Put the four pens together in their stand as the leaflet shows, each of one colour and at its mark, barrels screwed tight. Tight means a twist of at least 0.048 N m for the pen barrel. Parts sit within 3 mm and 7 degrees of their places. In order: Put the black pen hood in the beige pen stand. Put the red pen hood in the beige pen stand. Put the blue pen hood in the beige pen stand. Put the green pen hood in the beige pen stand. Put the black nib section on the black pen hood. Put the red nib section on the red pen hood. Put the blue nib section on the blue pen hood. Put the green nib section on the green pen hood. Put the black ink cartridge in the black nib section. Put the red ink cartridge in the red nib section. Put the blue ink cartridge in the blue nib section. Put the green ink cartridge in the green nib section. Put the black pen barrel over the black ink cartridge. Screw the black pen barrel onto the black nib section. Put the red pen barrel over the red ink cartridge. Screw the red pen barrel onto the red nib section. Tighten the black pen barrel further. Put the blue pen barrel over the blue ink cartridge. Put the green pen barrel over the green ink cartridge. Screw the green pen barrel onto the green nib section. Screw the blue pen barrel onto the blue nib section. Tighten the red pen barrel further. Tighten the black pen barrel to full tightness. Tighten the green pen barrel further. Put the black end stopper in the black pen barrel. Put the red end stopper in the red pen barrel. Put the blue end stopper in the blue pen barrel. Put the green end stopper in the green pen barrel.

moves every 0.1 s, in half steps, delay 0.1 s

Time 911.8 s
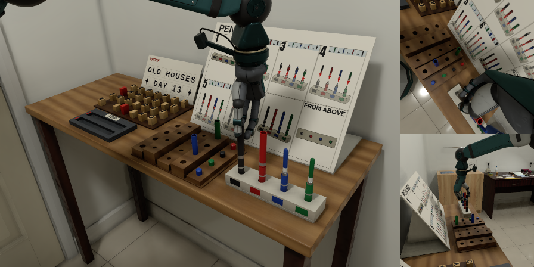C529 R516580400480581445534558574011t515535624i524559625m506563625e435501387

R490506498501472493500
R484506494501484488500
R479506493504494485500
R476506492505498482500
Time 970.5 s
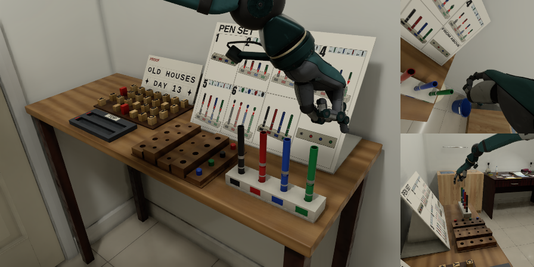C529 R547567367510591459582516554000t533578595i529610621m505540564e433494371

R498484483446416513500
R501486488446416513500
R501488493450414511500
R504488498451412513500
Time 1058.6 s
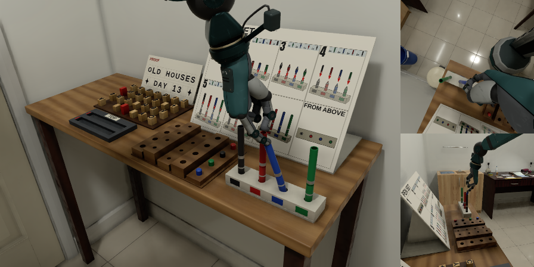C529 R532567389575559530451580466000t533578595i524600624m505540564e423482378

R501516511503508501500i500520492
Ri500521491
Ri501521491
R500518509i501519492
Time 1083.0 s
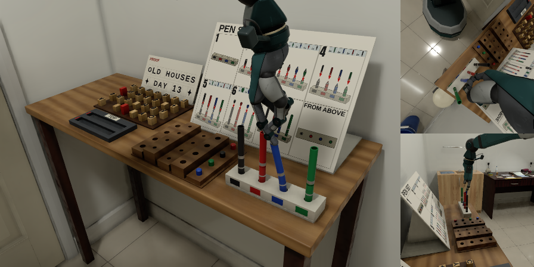C529 R538565375559569458461570559000t533578595i526610621m505540564e434495376

R481524469514564502500
R479526470514566502500i509518490
R478526473514564502500i510517490
R478528473514564502500i510514491
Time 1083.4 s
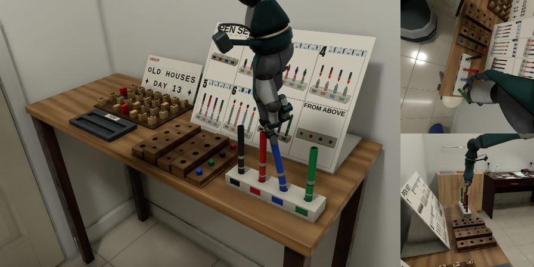C529 R533566370535574443493563578000t533578595i526614620m505540564e433494374

R477528476514564502500i510511492
R472528478515564504500i510508494
R472528483515562504500i511506495
R472528485515562504500i511505495
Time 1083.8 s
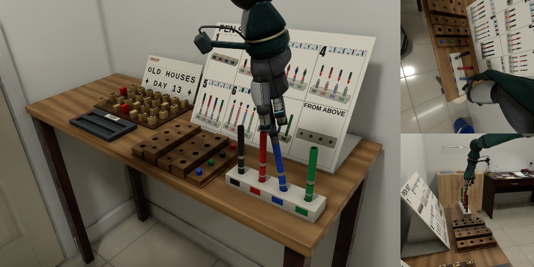C529 R528567368508581442531553579000t533578595i527618619m505540564e432492373

R472526489515564504500i510504495
R471526492516564506500i509507493
R473526495516564506500i508503495
R473526500516562506500i507506493
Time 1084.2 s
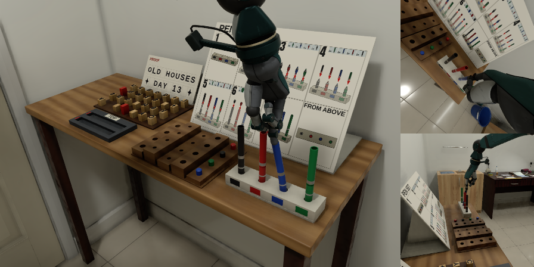C529 R522569370484587454565544562000t533578595i531617619m505540564e429488372

R475528503516562506500
R477526507517564507500i505502497
R480522510517564507500i503496501
R482522513517562507500i502496502
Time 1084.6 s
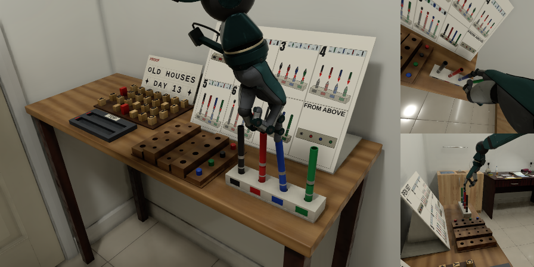C529 R517571374469592477587537531000t533578595i535622613m505540564e426484372

R486520516517562507500i502496503
R487518520518564509500i498496504
R491516522518564509500i499495504
R494514525518564509500i495496504
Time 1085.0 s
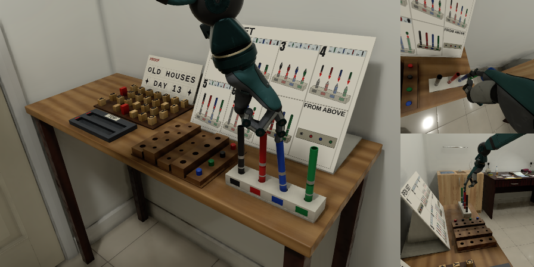C529 R514572379465593505593536494000t533578595i538619614m505540564e423481372

R500514527518564509500i494496503
R503512530519566511500i493496503
R505512529519566511500i494496503
R507512528519566511500i495496503
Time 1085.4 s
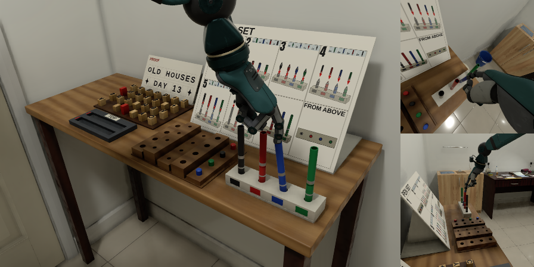C529 R515572386472590532582540459000t533578595i535615618m505540564e422480374

R510512529518566509500i495497502
R512514530518566509500
R514514529519566511500i494499502
R513512527519566511500i494498502
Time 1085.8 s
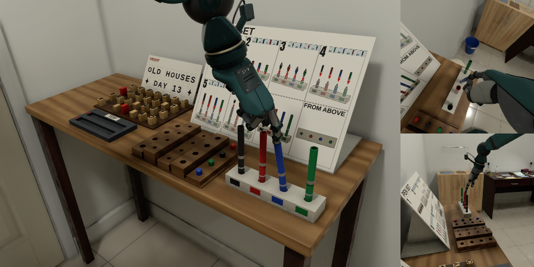C529 R518570391491584553556548433000t533578595i534611620m505540564e422480375

R513512527519568511500i493499502
R515512526519568511500i492501500
R518512523518568509500i492501500
R519512520518568509500i491501500
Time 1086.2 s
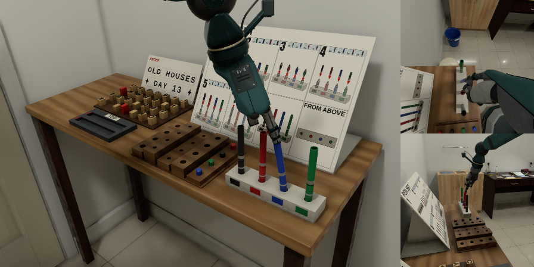C529 R523569394516577562521558422000t533578595i533606623m505540564e423481376

R518510518518568509500i491503499
R519510515518570509500i491504499
R520510513517570507500i491506498
R518510509517570507500i490508497
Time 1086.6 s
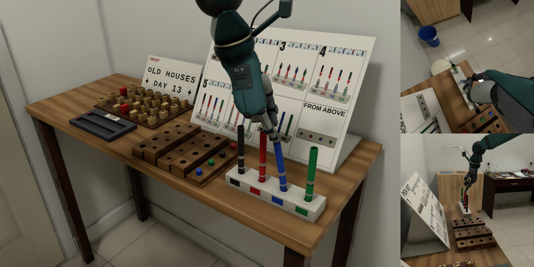C529 R529568394543570557484568428000t533578595i530601625m505540564e425483378

R518510505516568506500i491510496
R518512500516568506500i492512496
R515512495516568506500i494514495
R513512494515564504500i495515495
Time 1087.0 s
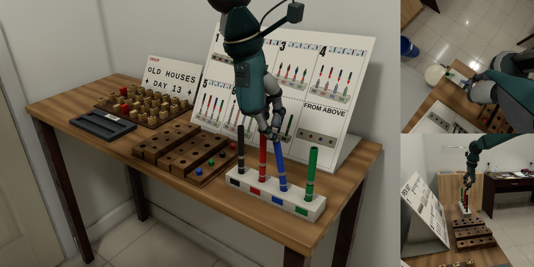C529 R535567391566565537451575455000t533578595i525599625m505540564e428488378

R506514499510544502500i496517494
R500514504505520502500i496519493
Ri498520493
Ri499522492
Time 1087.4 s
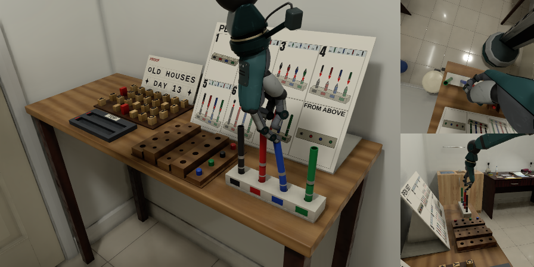C529 R537566388573564524442576473000t533578595i523599624m505540564e429489378

Ri500523491
Ri501524491
Ri500525490
Ri501526489
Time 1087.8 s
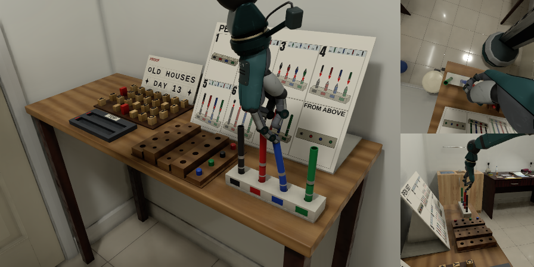C529 R537566389573564524442576473000t533578595i524601624m505540564e429489378

hold
R499518507i502525488
R505514506i503526487
R512510507500502500500i503527486
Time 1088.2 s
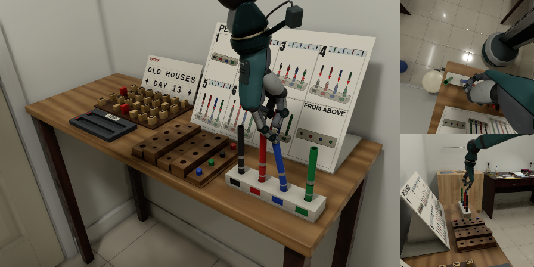C529 R538566389573564524442576473000t533578595i526604623m505540564e430489378

R516508506i503527485
R518510505502502499500i503525486
R520510504501502497500
R520512504i503519488
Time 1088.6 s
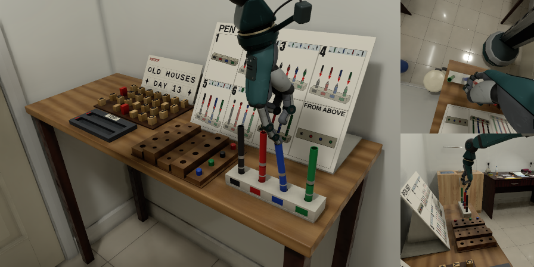C529 R541564390573564523442577473000t533578595i528616619m505540564e432493379

Ri503517488
Ri503514490
Ri504511492
Ri504510493
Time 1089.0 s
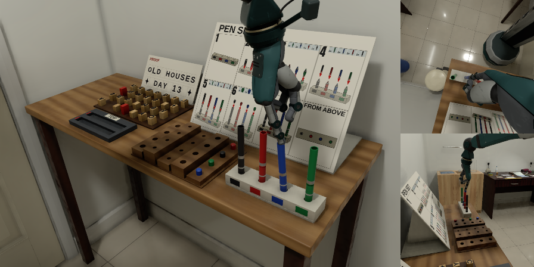C529 R543563390574564523442577474000t533578595i528621617m505540564e433495379

R503516501i504509493
R503514501i504508494
R503510501
R504506503i504505496
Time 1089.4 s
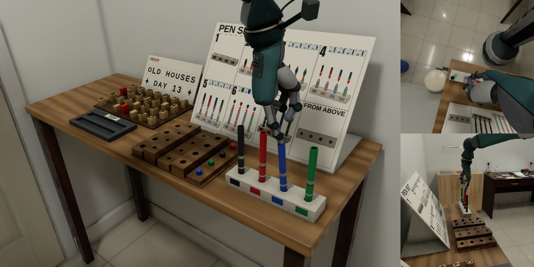C529 R543564390573564523441577474000t533578595i529619617m505540564e433495379

R504502503i504504497
R499500503499494498500i503501499
R494498505494474496500
R486498511488450497500i501499501
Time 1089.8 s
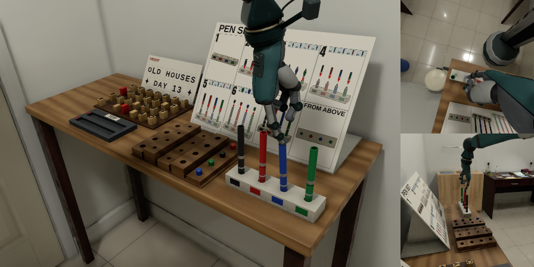C529 R543563390573564525443577471000t533578595i531620616m505540564e433495379

R477500518481424498500i501498501
R471504518477406498500i500497502
R466508512474398497500i498495503
R464508504474398497500i497493504
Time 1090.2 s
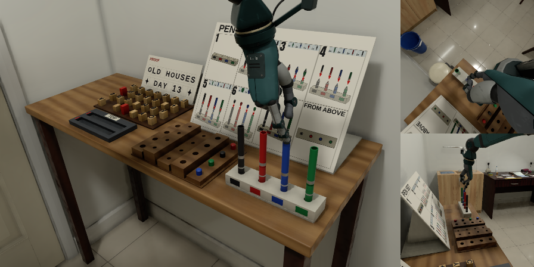C529 R536564395547569555477569432000t533578595i531616618m505540564e429489378

R464508495474400497500i498494503
R466508490474400497500
R469506486474400497500
R471506481473400500500
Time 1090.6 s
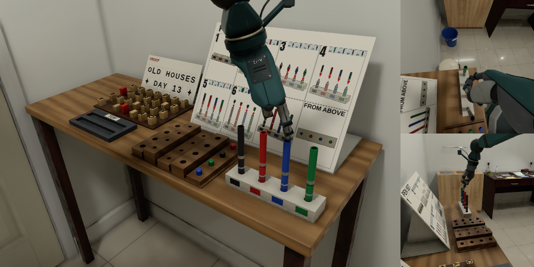C529 R529566394511578561527557422000t533578595i529611621m505540564e427486377

R475506476473400500500
R482504471473400500500
R486502467473400500500
R491502464473400500500
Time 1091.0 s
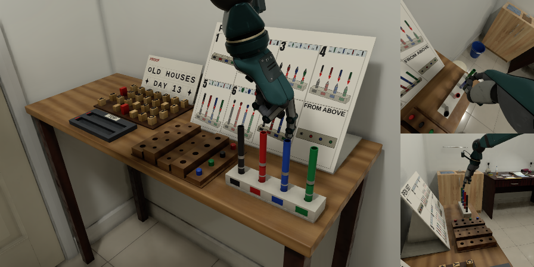C529 R523567388474588539575544450000t533578595i529611621m505540564e427485375

R500502464475400499500
R508500465473398500500
R513496467473396500500
R516496468473396500500
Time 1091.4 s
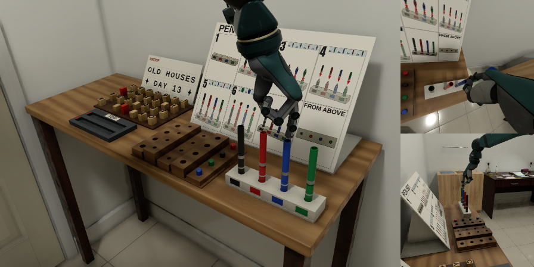C529 R522567378461592497592539506000t533578595i529611621m505540564e429488373

R522494472475396499500
R526494476473396500500
R531492482473394500500
R533490491473394500500
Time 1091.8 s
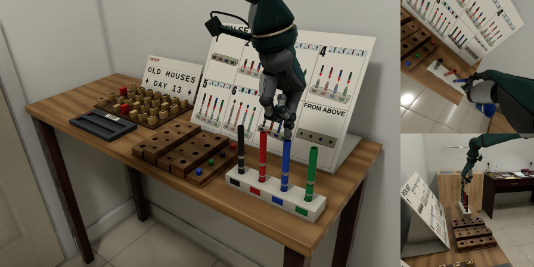C529 R528566371480588456566545560000t533578595i529611621m505540564e433494373

R537492498473394500500
R538492504473392500500
R537492511473392500500
R535492516474390497500
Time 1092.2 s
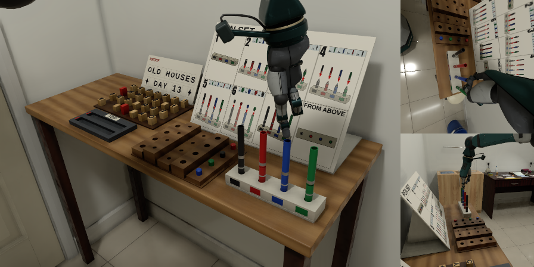C529 R537564371523577441510559580000t533578595i529611621m505540564e437500374

R529494524474390497500
R521496530474390497500
R515498535473392500500
R509500533475398499500
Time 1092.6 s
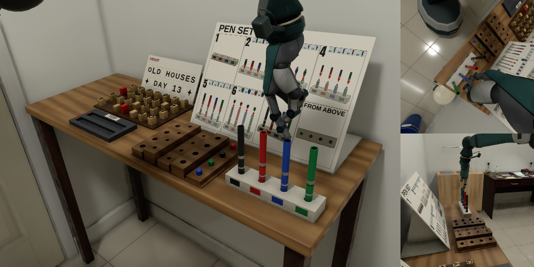C529 R544562377564567463456572553000t533578595i529611621m505540564e438502377

R505500529479416499500
R501500520486442498500
R498500510493470499500
R499500503
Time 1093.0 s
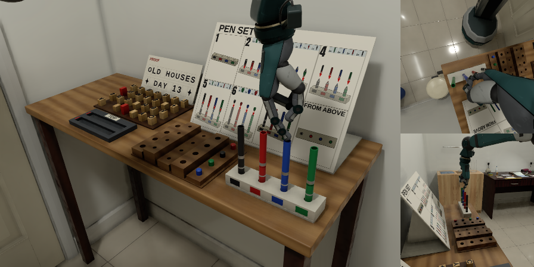C529 R546562384577563493438577514000t533578595i529611621m505540564e436499378

hold
hold
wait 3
R501502502
R501504502
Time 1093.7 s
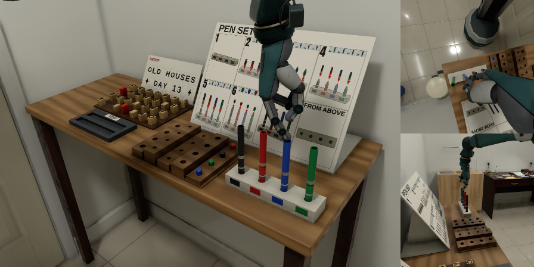C529 R546562384577563493438577513000t533578595i529611621m505540564e436499378

R501506502
R500508500
R500510500
R500512500
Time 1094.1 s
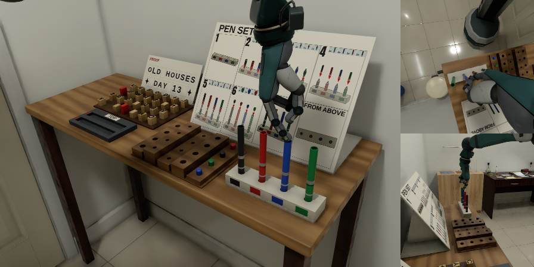C529 R546563384577563493438577513000t533578595i529609622m505540564e436499379

R502510499i499501499
R500508500
hold
R500508500
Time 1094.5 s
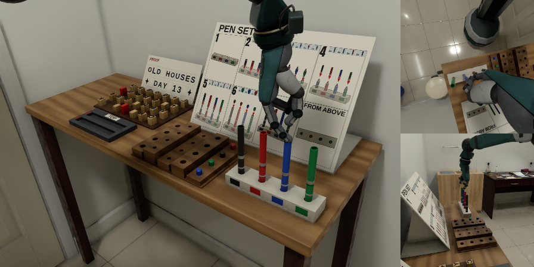C529 R546564384577563493438577513000t533578595i528606622m505540564e436499379

R499510498
R496510497
R492510497500500500500i501505498
R488510497501500502500i501507498
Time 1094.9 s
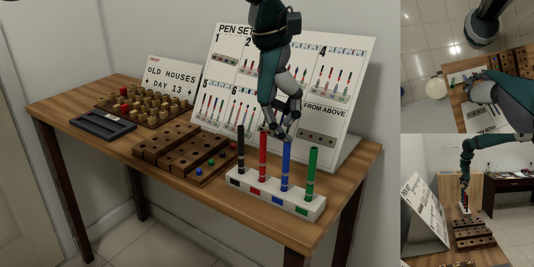C529 R545565384577564493437577513000t533578595i528604623m505540564e436499379

R488512497499500503500
R487512495i502508497
R487514495501500502500i502510497
R488514497i502511496
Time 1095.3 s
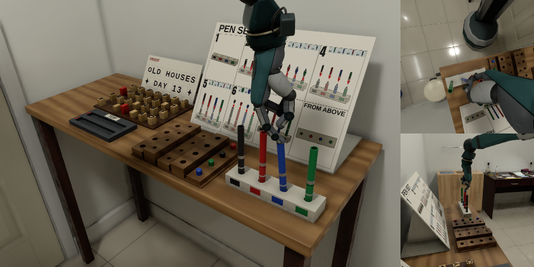C529 R541565383575565493436576513000t533578595i528604623m505540564e434496378

R492514497500500500500i502512496
R496514497
Ri504516494
Ri504518492
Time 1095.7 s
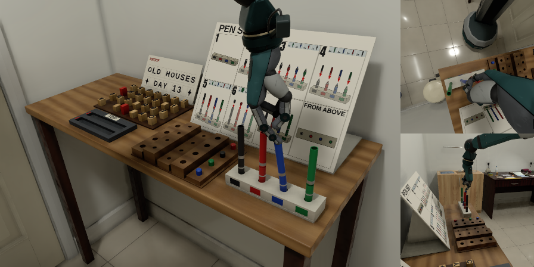C529 R540566383575565493436575513000t533578595i527602624m505540564e433494378

Ri505519492
Ri505520491
hold
Ri506521491
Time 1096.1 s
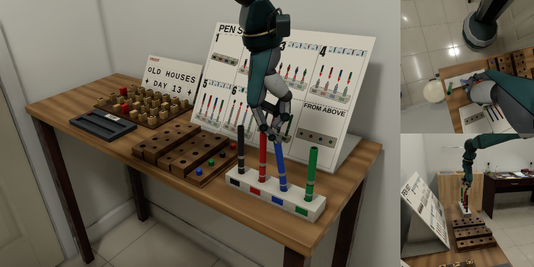C529 R540565383575565493436576513000t533578595i527604623m505540564e433494378

Ri506519491
Ri506519491
R497516495501504502500
R498516487505522502500i506521490
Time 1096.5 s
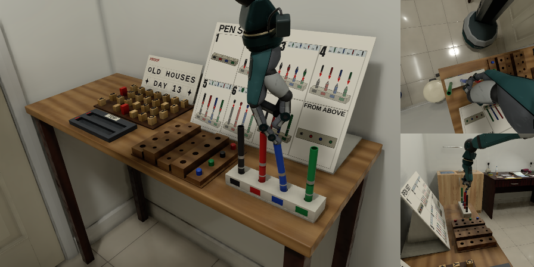C529 R540565383575565493436575513000t533578595i528604623m505540564e433494378

R500518478509542500500i506522489
R498518472512552501500i506523489
R497520470512554501500i506523488
R495520471512554501500i506523488
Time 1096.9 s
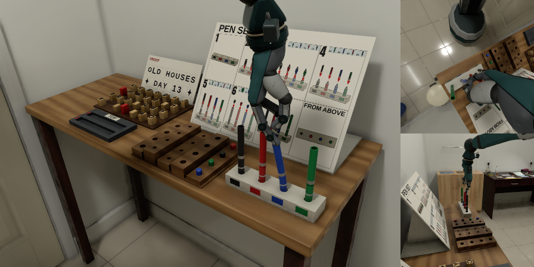C529 R540565379570567475442574536000t533578595i528606623m505540564e434496378

R492522470510554502500
R490524469510554502500i508523487
R490524469512556501500i509523487
R487524469512556501500
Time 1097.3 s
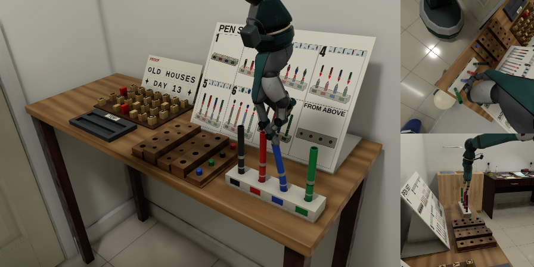C529 R538566374556570456461569561000t533578595i526610621m505540564e435497376

R485524469510554502500i510521488
R483524470510552502500
R482526471510552502500
R479526475510552502500i511514490
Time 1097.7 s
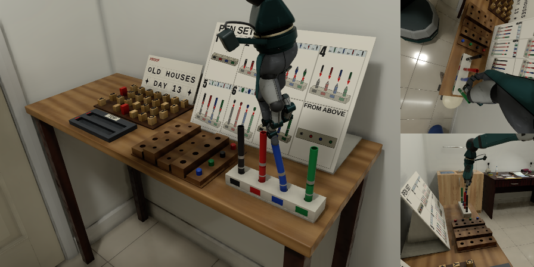C529 R535566370536574444489563577000t533578595i526616619m505540564e435497375

R478528477511552504500i511513491
R478528477511552504500i512511492
R478528477511552504500i512510493
R478528477511554504500i512509494
